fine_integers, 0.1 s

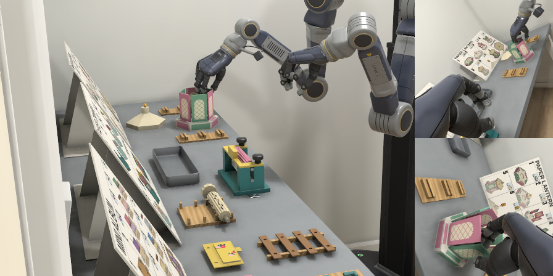R 437 -348 102, 12 -36 -93, 98 21 5, 17, tips 15 31 125, 23 62 125, 7 62 126, -9 40 65, -22 39 59. L 441 131 210, 17 -30 -94, -47 81 -34, 16, tips 15 -31 125, 23 -63 126, 7 -62 125, -10 -40 66, -21 -39 59. Base. Camera 1459 1535 630, -45 -84 -30, -87 48 -4
43745,-34825,10193,17658,21750,-2903,1675,1502,3054,12467,2344,6231,12527,674,6228,12568,-947,4029,6490,-2161,3895,5857,44126,13086,20998,-7817,29066,-5107,1633,1489,-3122,12469,2342,-6280,12589,683,-6230,12473,-970,-4020,6560,-2138,-3864,5913,0,0,0

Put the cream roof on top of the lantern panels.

44142,-34774,11391,17652,21749,-2902,1651,1500,3085,12468,2350,6233,12514,672,6219,12571,-951,4018,6576,-2150,3915,5918,44116,13074,21004,-7819,29068,-5105,1643,1478,-3112,12470,2387,-6316,12568,680,-6265,12473,-976,-4018,6572,-2117,-3866,5917,-4,-18,1
